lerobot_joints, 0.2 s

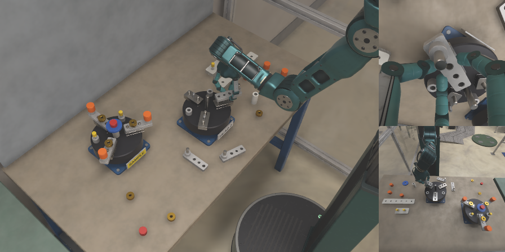R joints 10 18 87 -37 -106 -98, 451 -115 138, -4 9 -100, 22 97 8, 26, tips 0 -15 148, 28 16 153, -15 8 149. Torso joints 842. Camera 120 824 1221, 28 -53 -80, -88 -48 1
{"j1.pos": 9.6, "j2.pos": 17.8, "j3.pos": 86.5, "j4.pos": -36.9, "j5.pos": -105.7, "j6.pos": -98.2, "grip.pos": 18, "thumb_x.pos": 0.0, "thumb_y.pos": -15.5, "thumb_z.pos": 147.9, "index_x.pos": 28.0, "index_y.pos": 16.2, "index_z.pos": 153.1, "middle_x.pos": -14.5, "middle_y.pos": 8.4, "middle_z.pos": 148.8, "t1.pos": 842.0}

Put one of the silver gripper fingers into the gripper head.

{"j1.pos": 9.6, "j2.pos": 17.8, "j3.pos": 86.1, "j4.pos": -36.8, "j5.pos": -105.3, "j6.pos": -97.9, "grip.pos": 8, "thumb_x.pos": 0.0, "thumb_y.pos": -6.1, "thumb_z.pos": 143.0, "index_x.pos": -1.9, "index_y.pos": -1.0, "index_z.pos": 137.6, "middle_x.pos": 1.9, "middle_y.pos": -1.0, "middle_z.pos": 138.6, "t1.pos": 842.0}
